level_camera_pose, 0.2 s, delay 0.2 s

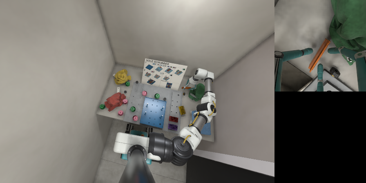R 548 1105 529, 0 100 0, -5 0 -100, 45, tips 0 -28 199, 25 15 199, -25 14 200. Base. Camera 1919, -1 92 40, 100 1 0
R637776382500600500495500400045t500500500i500500500m500500500 B500500500

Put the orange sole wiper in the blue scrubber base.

R637779382500600500495500400045
